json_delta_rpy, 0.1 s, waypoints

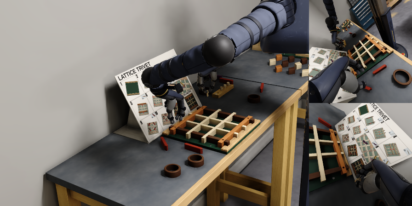R 374 -107 95, 0 0 -100, 94 35 0, 5, tips 15 36 123, 23 55 124, 6 57 125, -10 42 56, -22 42 51. L 413 308 142, 0 0 -100, 37 93 0, 23, tips 15 -28 124, 24 -66 126, 6 -66 126, -10 -40 66, -21 -39 59. Base. Camera -2 1783 866, 29 -87 -39, -95 -29 -6

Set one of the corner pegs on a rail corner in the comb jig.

{"right": {"position": {"x": 3.8, "y": 20.8, "z": 1.4}, "rotation": {"roll": -0.1, "pitch": 0.1, "yaw": 2.0}, "grip": 0.00, "thumb": {"thumb_x": 0.5, "thumb_y": 13.5, "thumb_z": -5.1}, "index": {"index_x": -1.1, "index_y": -4.9, "index_z": -1.6}, "middle": {"middle_x": -0.5, "middle_y": -8.7, "middle_z": -4.0}, "ring": {"ring_x": -0.2, "ring_y": -0.5, "ring_z": 0.5}, "little": {"little_x": 0.8, "little_y": -0.8, "little_z": 0.5}}, "left": {"position": {"x": 0.2, "y": -0.4, "z": 0.2}, "rotation": {"roll": -0.2, "pitch": -0.2, "yaw": 0.8}, "grip": 0.25, "thumb": {"thumb_x": 0.1, "thumb_y": 0.1, "thumb_z": 0.0}, "index": {"index_x": 0.0, "index_y": -0.3, "index_z": 0.0}, "middle": {"middle_x": 0.0, "middle_y": -0.8, "middle_z": 0.0}, "ring": {"ring_x": 0.0, "ring_y": -0.8, "ring_z": 0.2}, "little": {"little_x": 0.2, "little_y": 0.0, "little_z": -0.6}}, "base": {"forward": 0.2, "left": 0.0, "turn_left": 0.0}}
